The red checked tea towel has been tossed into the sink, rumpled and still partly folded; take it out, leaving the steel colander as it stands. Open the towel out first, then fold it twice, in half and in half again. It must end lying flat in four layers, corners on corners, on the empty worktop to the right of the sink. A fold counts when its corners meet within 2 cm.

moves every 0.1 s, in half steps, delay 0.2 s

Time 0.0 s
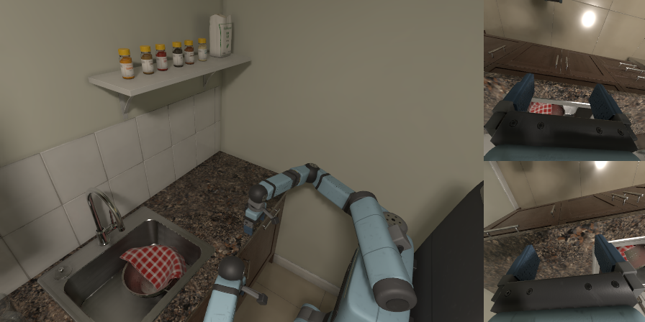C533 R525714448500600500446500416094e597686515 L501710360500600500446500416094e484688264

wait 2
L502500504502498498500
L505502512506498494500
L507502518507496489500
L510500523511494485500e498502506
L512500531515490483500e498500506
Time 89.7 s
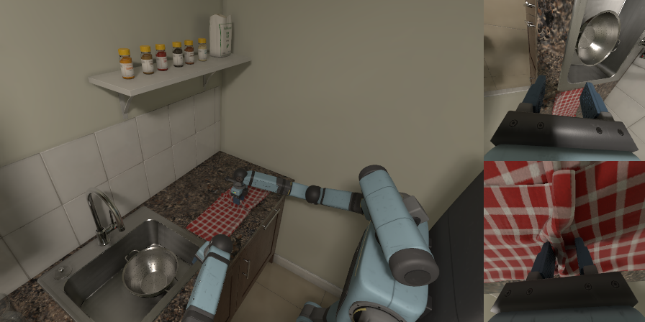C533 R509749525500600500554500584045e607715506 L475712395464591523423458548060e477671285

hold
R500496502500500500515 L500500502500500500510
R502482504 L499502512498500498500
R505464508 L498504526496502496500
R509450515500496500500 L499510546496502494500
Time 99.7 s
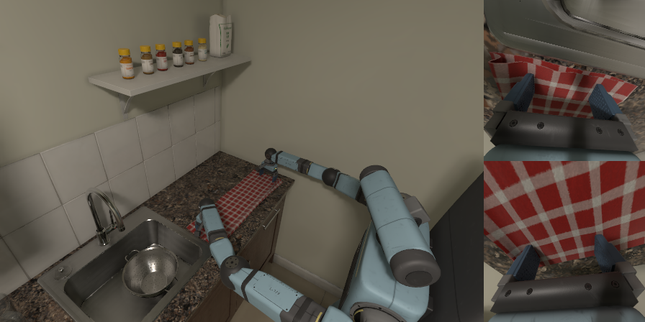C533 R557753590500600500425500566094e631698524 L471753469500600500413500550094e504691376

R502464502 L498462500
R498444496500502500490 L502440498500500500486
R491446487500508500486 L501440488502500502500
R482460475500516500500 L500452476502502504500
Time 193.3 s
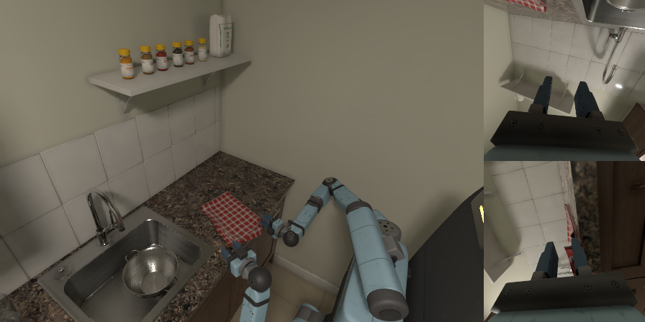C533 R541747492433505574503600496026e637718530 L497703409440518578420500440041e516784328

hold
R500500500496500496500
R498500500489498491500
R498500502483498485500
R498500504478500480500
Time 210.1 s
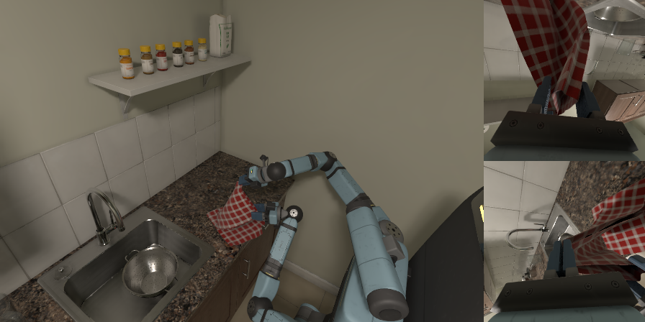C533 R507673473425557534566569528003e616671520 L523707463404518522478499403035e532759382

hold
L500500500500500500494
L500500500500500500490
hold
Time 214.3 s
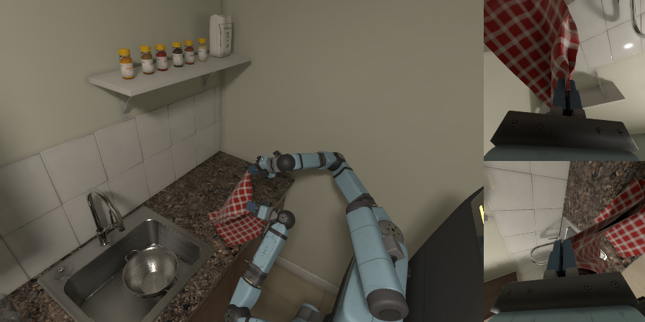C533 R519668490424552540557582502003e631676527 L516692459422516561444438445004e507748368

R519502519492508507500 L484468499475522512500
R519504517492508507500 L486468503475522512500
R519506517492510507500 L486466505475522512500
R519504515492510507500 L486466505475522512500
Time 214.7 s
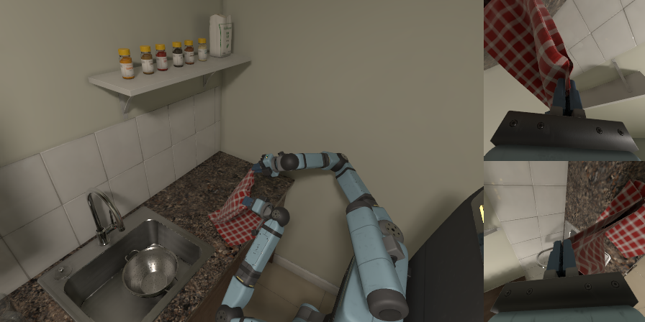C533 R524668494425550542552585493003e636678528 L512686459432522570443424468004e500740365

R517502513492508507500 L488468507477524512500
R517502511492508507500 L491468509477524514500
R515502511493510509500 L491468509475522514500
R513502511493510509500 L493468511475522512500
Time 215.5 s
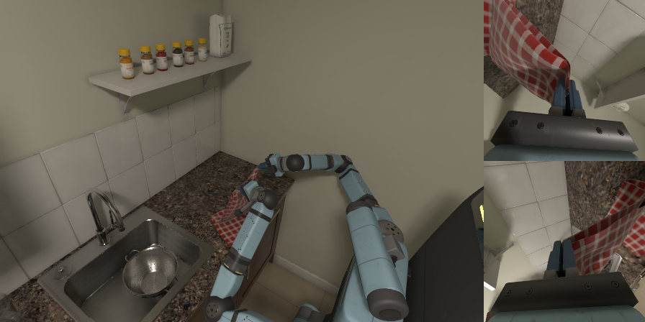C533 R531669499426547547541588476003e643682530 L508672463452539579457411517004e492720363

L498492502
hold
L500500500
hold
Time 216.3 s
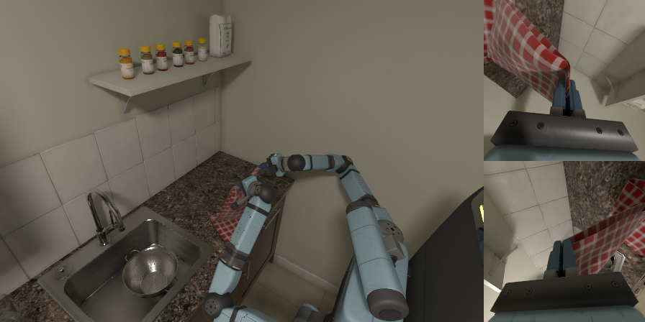C533 R531670499426547548539588474003e643682530 L508670464455542579461411525004e491717363

hold
hold
hold
hold
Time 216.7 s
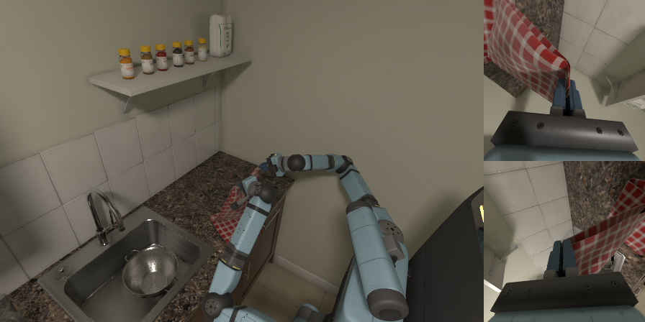C533 R531670499426547548539588474003e643682530 L508670464455542579461411525004e491717363

hold
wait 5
R500498502
R500492502e502488500 L500494500e496488498
R500484500e502478500 L500484500e496478496
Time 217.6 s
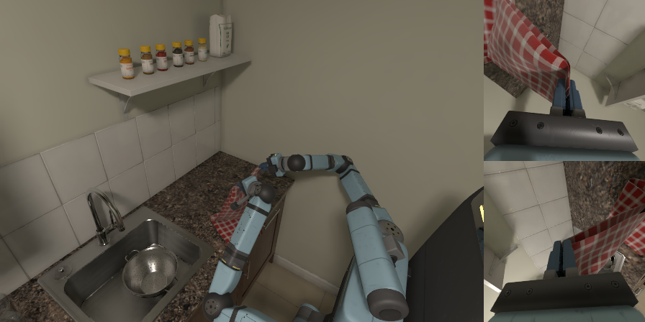C533 R531669499426547548539588474003e643682530 L508670464455542579461411525004e491717363

R500476498e500472500 L500474500e498472498
R500468498e500468500 L502466500e500466500
R500460500e498462500 L500460500e500460500
R500452500e498456500 L500452500e500454502
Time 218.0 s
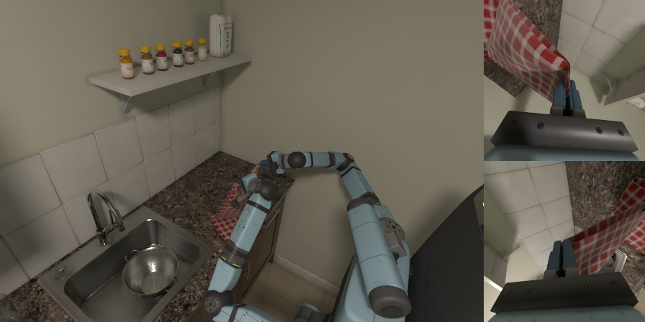C533 R531664499426547548539588474003e644676530 L508665464455542579461411525004e491711362

R500446500e498452498 L500444500e500448502
R502452500e498456498 L500450500e500452502
R502460500e500460500 L500460498e500460500
R500460500e500458500 L500462500e500462498
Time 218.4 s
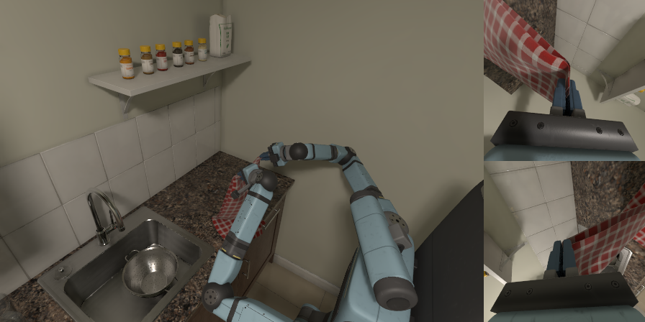C533 R531653499426547548539588474003e643666530 L508653464455542579461411525004e491700363

R500458500e500456500 L500460500e500458500
R500458500e500456500 L500458500e500456500
R500454500e500454500 L500452500e500454500
R500454500e498454500 L500452500e500452500
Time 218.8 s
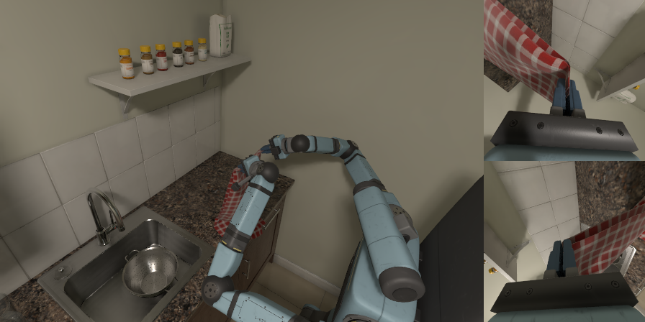C533 R531644499426547548539588474003e643657530 L508644464455542579461411525004e491691363

R500454500e500456500 L500454500e500454500
R500458500e500458500 L500460500e500458498
R500460500e500456500 L500460500e500458498
R500456500e500454500 L500454500e500456500
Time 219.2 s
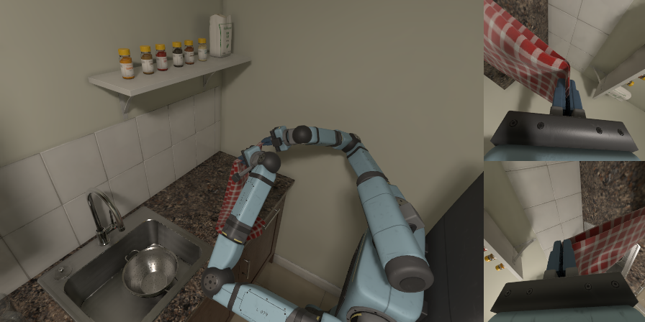C533 R531634499426547548539588474003e643647530 L508634464455542579461411525004e491681363

R500454500e500454500 L500454500e500454500
R500456500e500456500 L500456500e500456500
R500456500e500456500 L500456498e500456500
R500456500e500456500 L500456500e500456500
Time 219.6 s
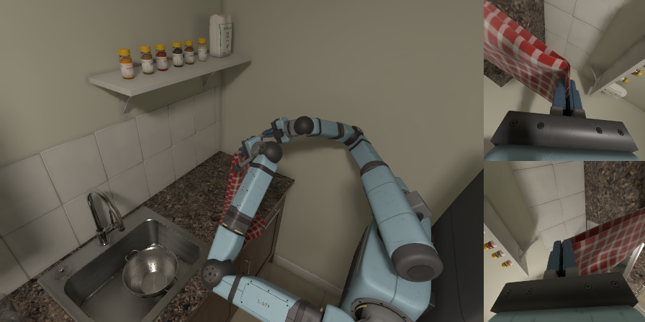C533 R531624499426547548539588474003e643637530 L508624464455542579461411525004e491671363

R500456500e500456500 L500458500e500456500
R500458500e500458500 L500458500e500456500
R500456500e500458500 L500456500e500456500
R500458500e500458500 L500458500e500458500
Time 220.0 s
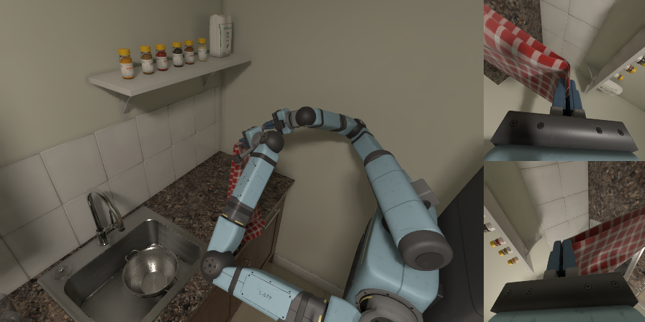C533 R531614499426547548539588474003e643627530 L508615464455542579461411525004e491662363

R500462500e500460500 L500462500e500462498
R502470500e502462502 L500470500e500466496
R500478500e502472502 L500478500e500474498
R500488500e500484500 L500486500
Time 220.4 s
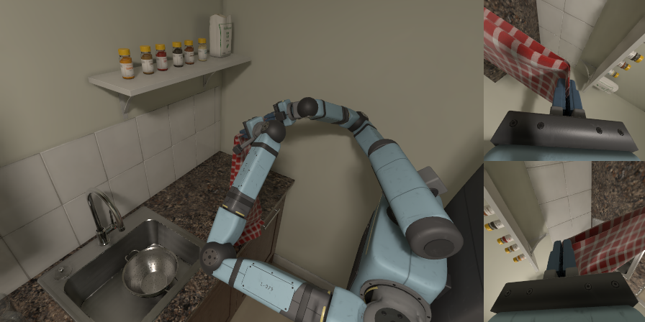C533 R531606499426547548539588474003e644619530 L508607464455542579461411525004e491653363

L500494500
hold
hold
R500496500
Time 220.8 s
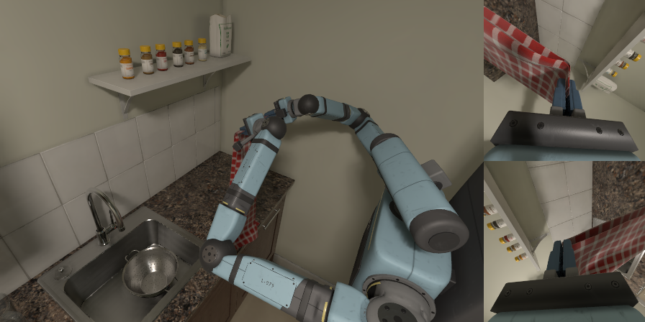C533 R531605499426547548539588474003e644617530 L508605464455542579461411525004e491651362

hold
hold
hold
hold
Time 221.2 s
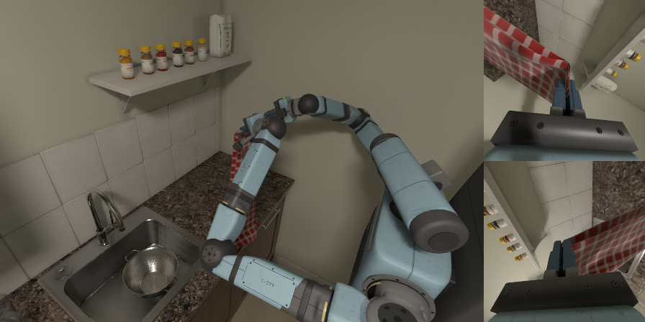C533 R531604499426547548539588474003e644617530 L508605464455542579461411525004e491651362

hold
hold
hold
hold
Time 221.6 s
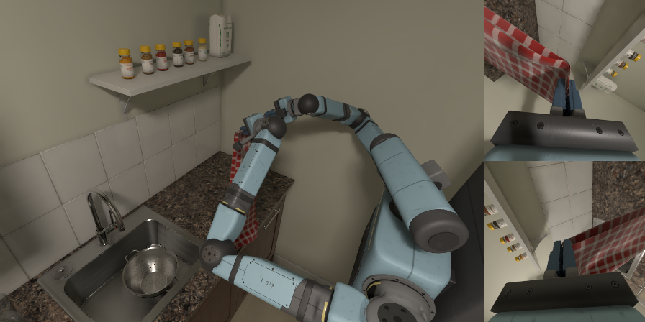C533 R531604499426547548539588474003e644617530 L508605464455542579461411525004e491651362

hold
hold
hold
R510492493 L509492491
R519484485 L519484483
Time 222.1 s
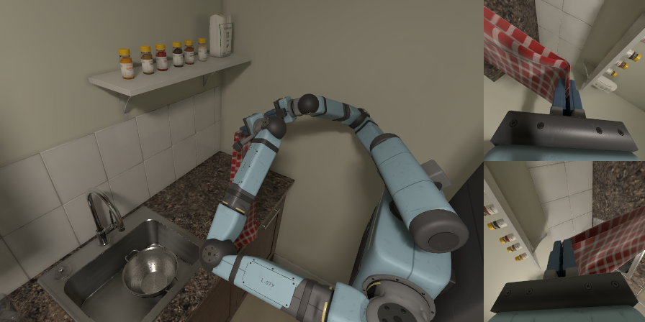C533 R531604499426547548539588474003e644617530 L508605464455542579461411525004e491651362

R532472476 L532472474
R542464467 L542464465
R547462462 L547464460498500498500
R547470460500500496500 L547470458
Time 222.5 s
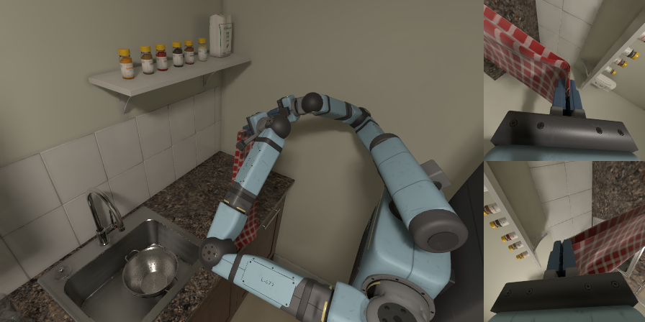C533 R536600496425547548539588474003e646614530 L513601460455542579461411525004e491648363

R547490460498500494500 L547490458496500494500
R545512461493500490500e514486497 L547512460493500490500
R544526465493502488500 L543528463493500488500e502506502
R538538469493502488500 L538540467491500489500e489494483
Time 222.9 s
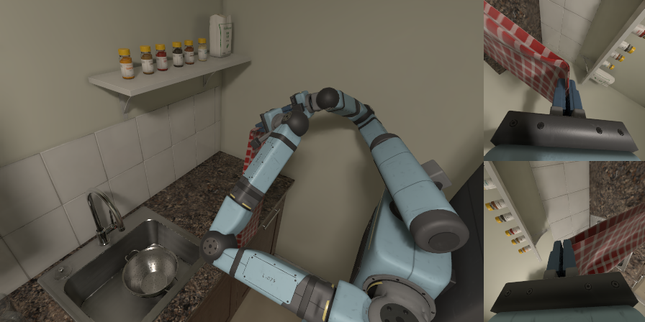C533 R547596486427549547542587473003e648610529 L523597450457545578458413527004e492646365

R522554478493500488500 L522554478491500491500e477486464
R509566489493500488500 L507564489493502490500e479504461
R500572498493500490500 L498572498493502488500e490534475
R496574502493500490500 L496576502493500490500
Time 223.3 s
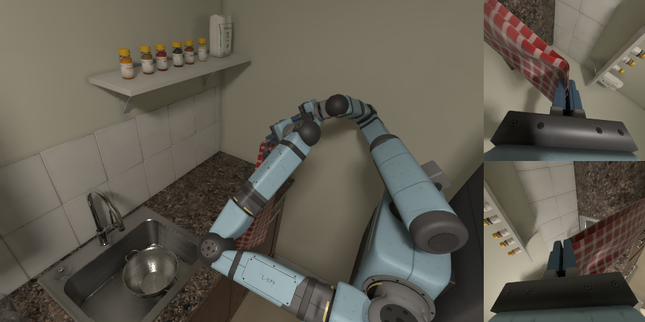C533 R554606480431558545549582469003e650612530 L530606444460552575452418531004e488646359

R496572502493500490500 L496574502493500492500
R498568500493500492500 L496568500493500492500
R498552500496500494500 L498552498495500492500
R498536500498500496500 L500536498498500494500
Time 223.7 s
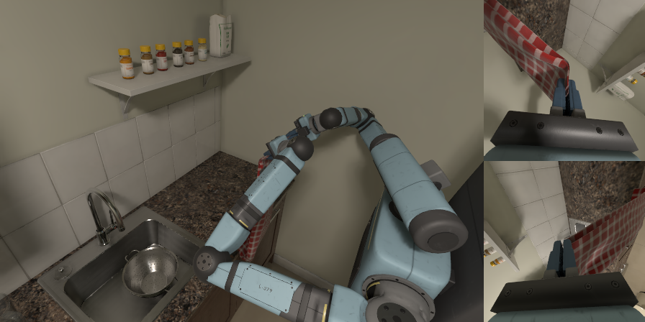C533 R553622481436564541554577465003e650619531 L529623445464558573446423535004e488656355

R500518500 L500518498
R500504500500500498500 L500506500
L500500500
hold
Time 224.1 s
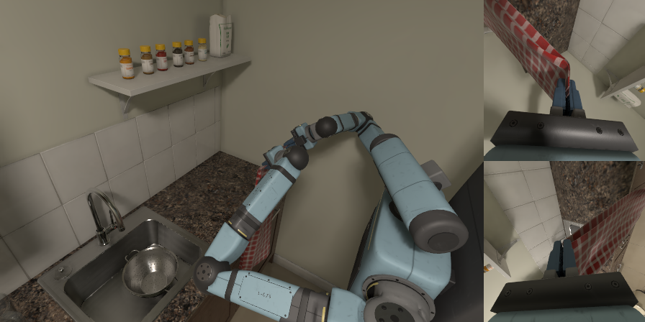C533 R553629481437567540556575464003e650621532 L529629445466561572444426536004e488660354

R500500500
hold
hold
hold
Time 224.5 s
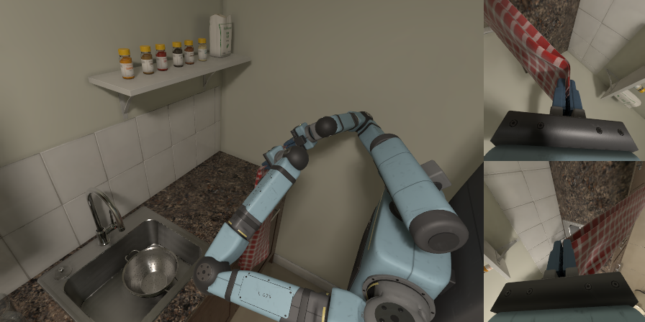C533 R553629481438567540556574464003e650621532 L529629445466561572444426536004e488660354

hold
hold
hold
hold
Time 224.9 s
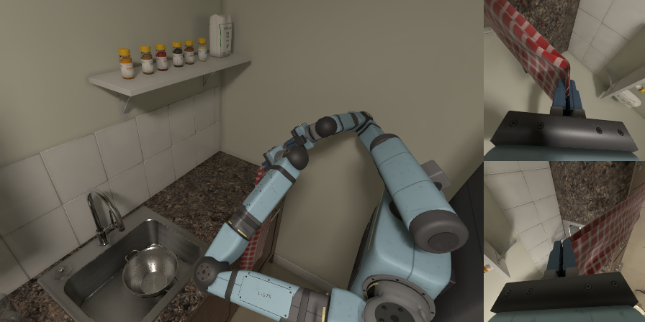C533 R553629481438567540556574464003e650621532 L529629445466561572444426536004e488660354

hold
hold
hold
hold
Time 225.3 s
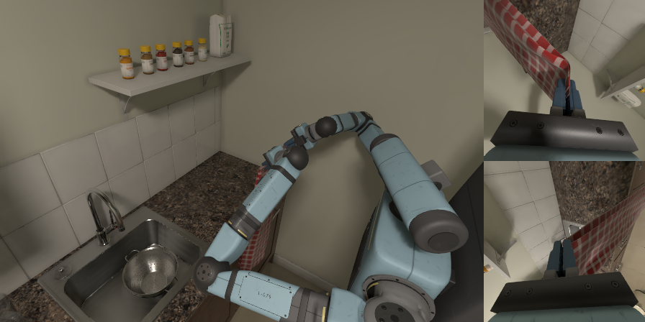C533 R553629481438567540556574464003e650621532 L529629445466561572444426536004e488660354

hold
hold
hold
hold
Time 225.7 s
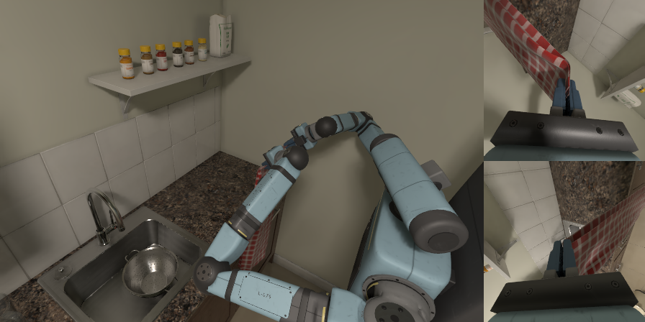C533 R553629481438567540556574464003e650621532 L529629445466561572444426536004e488660354

hold
hold
hold
hold
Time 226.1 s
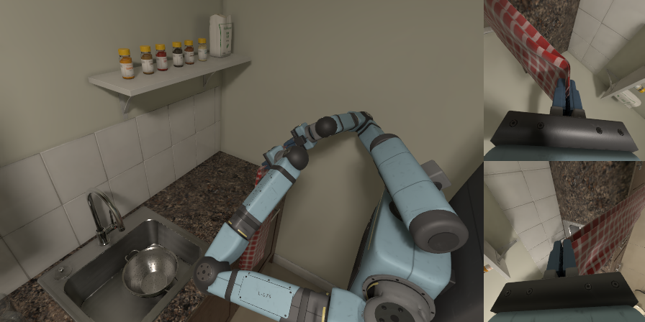C533 R553629481438567540556574464003e650621532 L529629445466561572444426536004e488660354

hold
hold
hold
R493506511 L491506509
R482512521 L480512522
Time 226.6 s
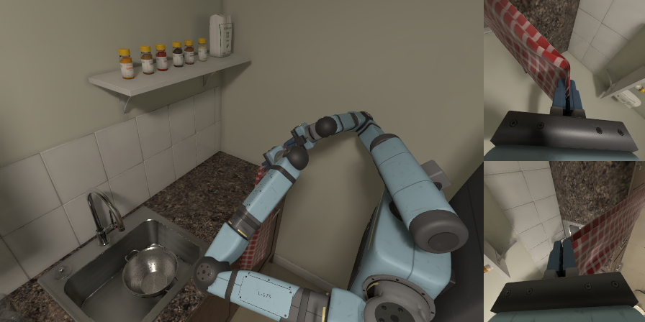C533 R553629481438567540556574464003e650621532 L529629445466561572444426536004e488660354

R467522537 L465520537
R457528547 L453526546
R450528552e500516504 L448528550
R448526552e496510502 L446526552
